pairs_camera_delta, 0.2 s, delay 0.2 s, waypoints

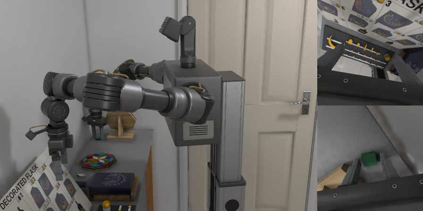R -360 183 2141, 3 96 29, -87 -12 48, 43. L -322 210 1201, 3 96 29, -10 -29 95, 110. Base. Camera 814, -3 -96 -29

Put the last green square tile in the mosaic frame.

R: position x=+0 y=-1 z=+0 rotation rx=+0.0 ry=+0.0 rz=+0.1 grip=-19 | L: position x=+0 y=+0 z=+0 | base forward=+0 left=+0 turn_left=-0.1
